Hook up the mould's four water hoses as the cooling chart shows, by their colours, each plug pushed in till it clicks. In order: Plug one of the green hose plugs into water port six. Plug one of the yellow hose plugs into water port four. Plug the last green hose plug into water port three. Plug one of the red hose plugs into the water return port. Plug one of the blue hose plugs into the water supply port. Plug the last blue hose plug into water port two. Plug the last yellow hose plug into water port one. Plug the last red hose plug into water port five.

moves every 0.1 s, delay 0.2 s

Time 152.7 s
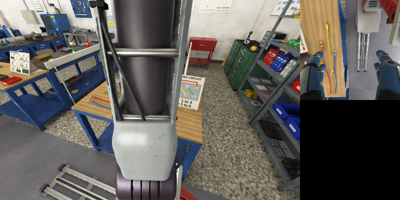C538 R503592369500600500470500405126t518426647i518574647m482574647r482426647e501472294 E428538

hold
B501500498
B505500491
B510500482
B516500473
B521501464
B526501456
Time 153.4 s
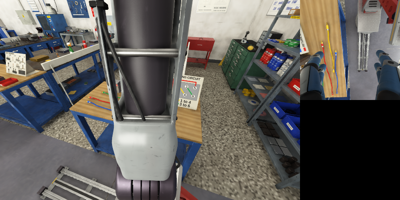C538 R503593369500600500470500405126t518426647i518574647m482574647r482426647e500472295 E428538

B531502449
B536504442
B540506436
B544509430
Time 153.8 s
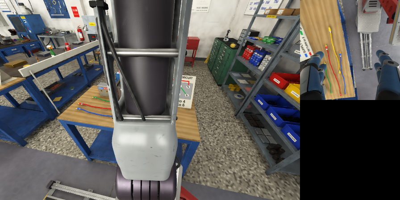C538 R503593369500600500470500405126t518426647i518574647m482574647r482426647e500472296 E428538

B546512426
B548515422
B550519420
B550522418
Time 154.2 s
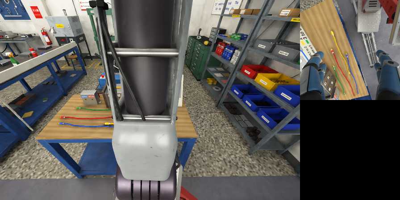C538 R503593369500600500470500405126t518426647i518574647m482574647r482426647e499472295 E428538

B549525417
B547528418
B544531420
B540532422
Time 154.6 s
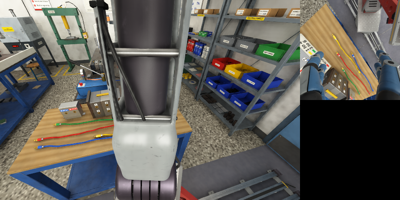C538 R503593369500600500470500405126t518426647i518574647m482574647r482426647e499472295 E428538

B536532425
B532532429
B527531434
B523528440
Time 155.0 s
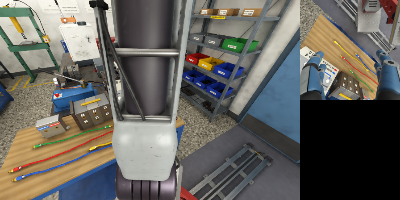C538 R503593369500600500470500405126t518426647i518574647m482574647r482426647e500472294 E428538

B519525447
B514523455
B511519463
B509514471
